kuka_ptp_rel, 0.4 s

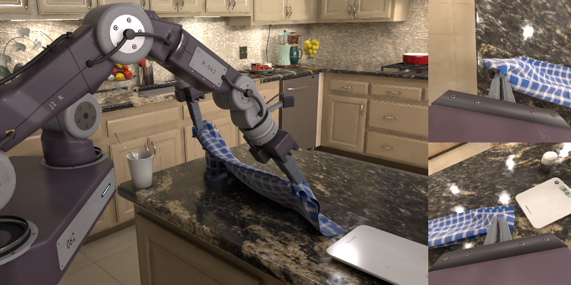R joints -36 46 79 -8 17 11, 564 162 142, 52 32 -79, 52 -85 0, 5. L joints 62 40 77 9 52 -35, 320 618 151, 19 12 -97, 52 -85 0, 4. Torso joints 739. Camera 410 -694 480, -3 96 -28, 100 2 -3

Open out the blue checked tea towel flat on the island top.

R: PTP_REL {A1 -0.10, A2 4.58, A3 5.34, A4 2.41, A5 2.31, A6 -1.95}
R: GRIP(6.6)
L: PTP_REL {A1 1.49, A2 5.56, A3 11.11, A4 -6.38, A5 -7.89, A6 1.82}
L: GRIP(1.3)
